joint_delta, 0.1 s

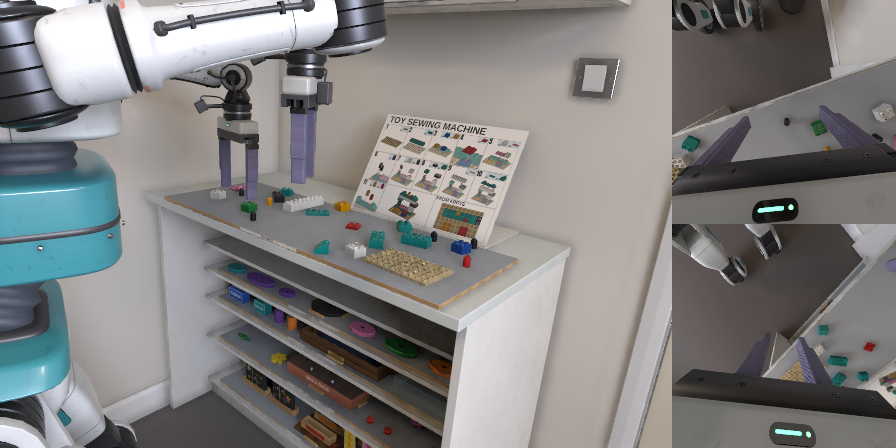R joints 103 10 -91 84 -77 92 -64, 452 6 208, 0 0 -100, 66 75 0, 50. L joints 100 64 -108 99 -87 81 -140, 459 361 98, 0 0 -100, -10 100 0, 128. Torso joints 356. Base. Camera 51 -771 395, 50 81 -30, 86 -51 5

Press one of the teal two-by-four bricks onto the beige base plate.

R495490489506497485603500
